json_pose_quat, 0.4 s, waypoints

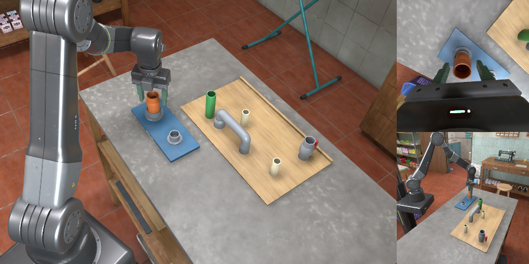R 555 158 88, 0 0 -100, 42 -91 0, 66. Base. Camera -35 -462 958, 51 37 -77, 62 -78 3
{"arm": {"position": [0.555, 0.158, 0.088], "rotation": [0.002, 0.976, 0.217, -0.002], "gripper": 0.066}, "base": [0.000, 0.000, 0.000]}

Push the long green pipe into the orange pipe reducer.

{"arm": {"position": [0.557, 0.153, 0.120], "rotation": [0.002, 0.975, 0.221, -0.001]}}
